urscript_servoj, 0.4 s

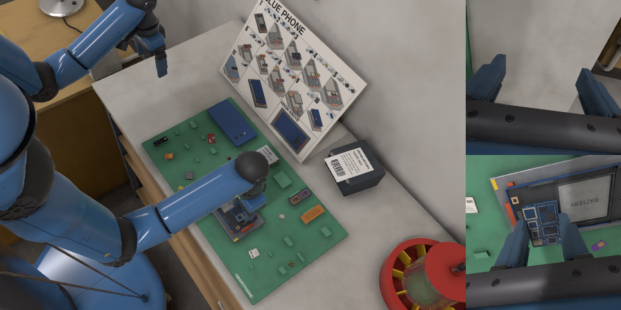R joints 10 5 98 0 -103 -5, 464 -281 53, 1 0 -100, 8 100 0, 41. L joints 0 16 99 0 -114 0, 520 215 132, 1 0 -100, 0 100 0, 94. Torso joints 780. Base. Camera 125 -563 1069, 35 36 -86, 78 -63 6
servoj([0.1689, 0.0957, 1.7146, 0.0027, -1.8056, -0.0869]) # right
rq_move(143) # right
servoj([-0.0013, 0.2730, 1.7331, -0.0023, -1.9929, -0.0003]) # left
rq_move(0) # left
set_torso([0.780])
set_base([0.000, 0.000, 0.0000])

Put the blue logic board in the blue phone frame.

servoj([0.1687, 0.0589, 1.7515, -0.0031, -1.8159, -0.1034]) # right
rq_move(154) # right
set_base([0.000, 0.000, 0.0002])
